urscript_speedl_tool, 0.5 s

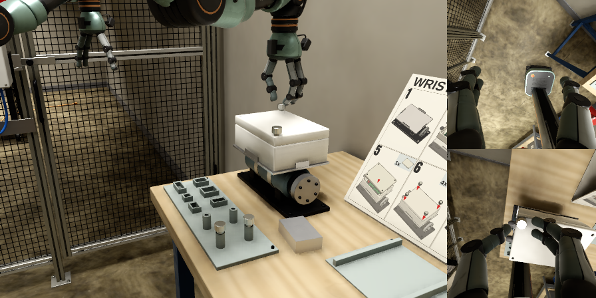R 136 191 881, 0 100 1, 62 0 -78, 33, tips 0 -26 145, 12 25 146, -12 24 147. L -381 142 1145, 0 100 0, 82 0 -57, 126, tips 0 75 145, 12 -74 147, -12 -74 147. Base. Camera 384, 0 34 94, 100 1 0

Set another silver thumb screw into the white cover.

speedl(in_tool([-0.093, 0.057, -0.029, 0.00, 0.00, -1.55]), a=5) # right
rq_move(188) # right
set_thumb([0.000, 0.000, 0.000]) # right
set_index([0.000, 0.000, 0.000]) # right
set_middle([0.000, 0.000, 0.000]) # right
speedl(in_tool([0.000, 0.000, 0.000, 0.00, 0.00, 0.00]), a=5) # left
rq_move(0) # left
set_thumb([0.000, 0.000, 0.000]) # left
set_index([0.000, 0.000, 0.000]) # left
set_middle([0.000, 0.000, 0.000]) # left
set_base([0.000, 0.000, 0.000])
